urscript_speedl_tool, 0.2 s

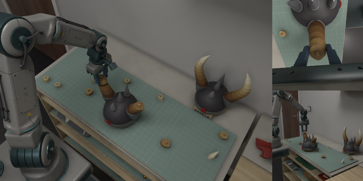R -142 821 682, 0 100 1, -59 1 -81, 42. Base. Camera 1042, 1 80 60, 100 -2 0

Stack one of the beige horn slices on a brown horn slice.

speedl(in_tool([-0.015, -0.005, 0.015, -0.03, -0.03, 0.04]), a=5)
rq_move(181)
set_base([0.000, 0.000, 0.00])
